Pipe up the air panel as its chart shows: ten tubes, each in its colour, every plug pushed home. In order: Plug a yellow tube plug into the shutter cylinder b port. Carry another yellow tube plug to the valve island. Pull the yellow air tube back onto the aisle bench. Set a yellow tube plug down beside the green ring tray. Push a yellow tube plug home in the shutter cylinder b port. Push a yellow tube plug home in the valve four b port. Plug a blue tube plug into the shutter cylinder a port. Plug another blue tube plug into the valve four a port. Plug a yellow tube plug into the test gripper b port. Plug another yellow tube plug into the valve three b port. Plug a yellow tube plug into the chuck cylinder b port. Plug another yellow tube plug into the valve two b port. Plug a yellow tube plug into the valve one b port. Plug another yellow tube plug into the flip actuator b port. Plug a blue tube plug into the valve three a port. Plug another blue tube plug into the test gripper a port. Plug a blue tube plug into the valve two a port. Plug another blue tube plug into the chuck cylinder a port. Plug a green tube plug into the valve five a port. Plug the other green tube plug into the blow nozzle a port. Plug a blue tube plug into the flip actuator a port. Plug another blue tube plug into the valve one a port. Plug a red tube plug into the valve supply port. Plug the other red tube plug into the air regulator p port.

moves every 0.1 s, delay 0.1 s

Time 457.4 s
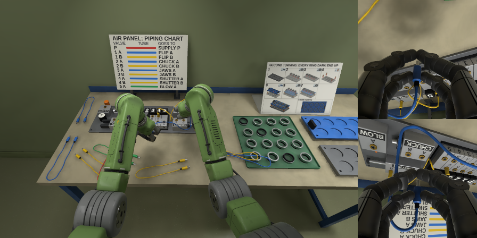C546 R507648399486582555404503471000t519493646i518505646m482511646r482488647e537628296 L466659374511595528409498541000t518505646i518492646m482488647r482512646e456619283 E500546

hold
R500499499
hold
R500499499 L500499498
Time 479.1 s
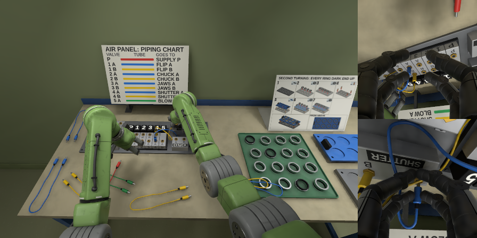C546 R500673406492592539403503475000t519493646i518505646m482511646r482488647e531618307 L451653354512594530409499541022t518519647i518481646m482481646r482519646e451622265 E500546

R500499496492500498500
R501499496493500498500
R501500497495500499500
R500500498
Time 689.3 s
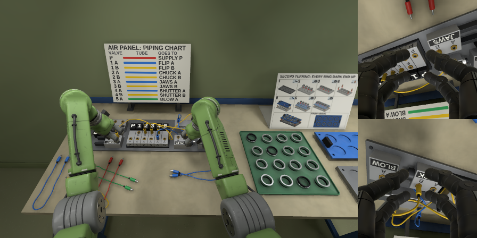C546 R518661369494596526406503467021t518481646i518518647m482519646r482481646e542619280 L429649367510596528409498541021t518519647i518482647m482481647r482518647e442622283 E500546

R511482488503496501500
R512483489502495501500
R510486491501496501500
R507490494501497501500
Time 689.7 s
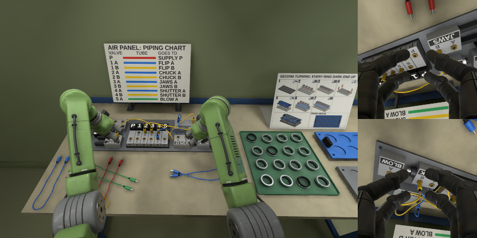C546 R522653364490595530408503461021t518481646i518518647m482519646r482481646e545619274 L429649367510596528409498541021t518519647i518482647m482481647r482518647e442622283 E500546

R504493497
R501498499500499500500
hold
hold
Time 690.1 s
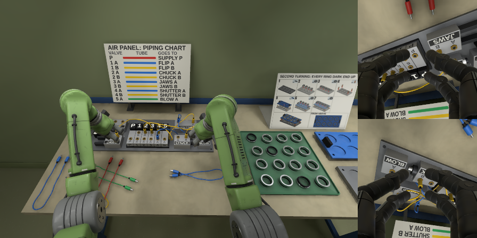C546 R524651363489595530409503459021t518481646i518518647m482519646r482481646e545618273 L429649367510596528409498541021t518519647i518482647m482481647r482518647e442622283 E500546

hold
B499504500
B497512500
B495521500
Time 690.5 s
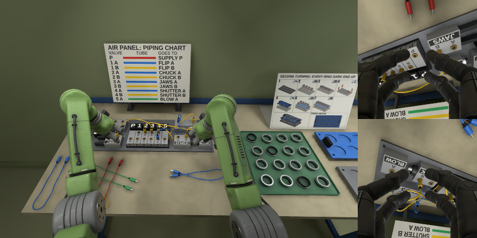C546 R523651363489595530409503459021t518481646i518518647m482519646r482481646e545618273 L429649367510596528409498541021t518519647i518482647m482481647r482518647e441622283 E500546

B493530500
B490538500
B488545500
B487551500
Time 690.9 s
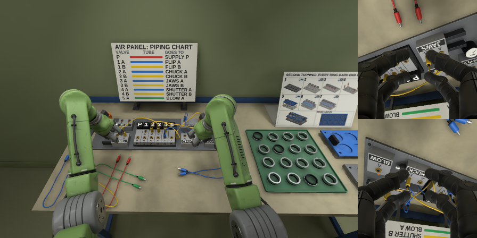C546 R523651363489595530409502459021t518481646i518518647m482519646r482481646e544618273 L428649366510596528409498541021t518519647i518482647m482481647r482518647e440622282 E500546

R500499498 B487557500
B486560500
B484562500
B484564500
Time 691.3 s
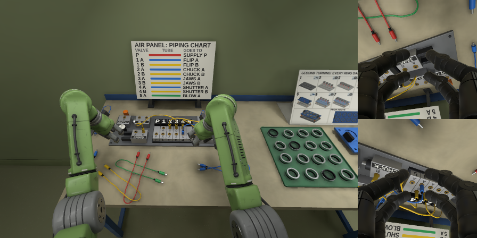C546 R523651363489595530409503459021t518481646i518518647m482519646r482481646e545618273 L429649367510596528409498541021t518519647i518482647m482481647r482518647e441622283 E500546

B484564500
B484563500
B485560500
B486557500
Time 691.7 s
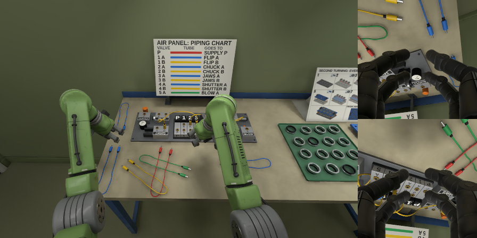C546 R524651363489595530409503459021t518481646i518518647m482519646r482481646e546618273 L429650367511596528409498541021t518519647i518482647m482481647r482518647e442622283 E500546

B487551500
B489545500
B491538500
B492531500
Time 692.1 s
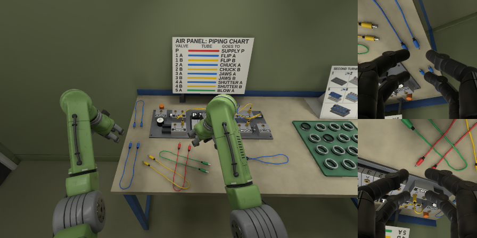C546 R524651364490595530409503459021t518481646i518518647m482519646r482481646e547618274 L430650367511595528409498541021t518519647i518482647m482481647r482518647e443622283 E500546

B494523500
B497514500
hold
hold
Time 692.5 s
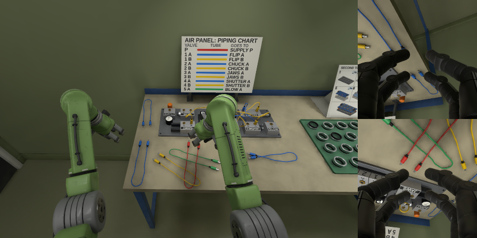C546 R525651364490595530409503459021t518481646i518518647m482519646r482481646e547618274 L430650367511595528409498541021t518519647i518482647m482481647r482518647e444622284 E500546

hold
hold
hold
hold
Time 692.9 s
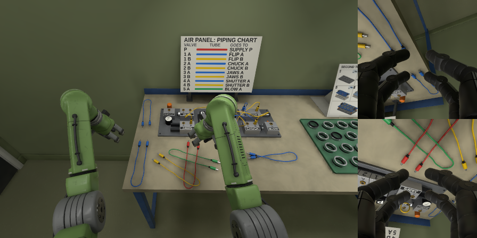C546 R523651363489595530409503459021t518481646i518518647m482519646r482481646e545618273 L429649367510596528409498541021t518519647i518482647m482481647r482518647e441622283 E500546

hold
hold
hold
R500500499500503502500t500501500i500499500m500499500
